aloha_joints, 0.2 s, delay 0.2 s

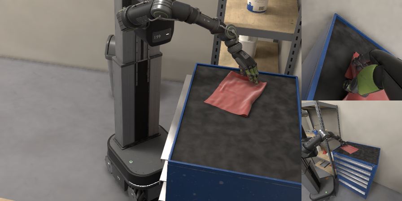R joints 127 -6 53 82 -82 -41 68, 516 190 976, 2 1 -100, 93 35 2, 43, tips 17 39 113, 25 97 111, 6 99 114, -13 113 105, -29 95 92. Torso joints 773. Camera 1634 -1031 1976, -68 44 -58, 53 85 2
[2.210, -0.110, 0.922, 1.432, -1.434, -0.711, 1.195, 0.52, 0.017, 0.039, 0.113, 0.025, 0.097, 0.111, 0.006, 0.099, 0.114, -0.013, 0.113, 0.105, -0.029, 0.095, 0.092, 0.773]

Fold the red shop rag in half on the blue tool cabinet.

[2.240, 0.005, 0.930, 1.562, -1.422, -0.669, 1.087, 0.52, 0.017, 0.038, 0.113, 0.025, 0.097, 0.111, 0.006, 0.099, 0.115, -0.013, 0.114, 0.104, -0.028, 0.093, 0.094, 0.773]
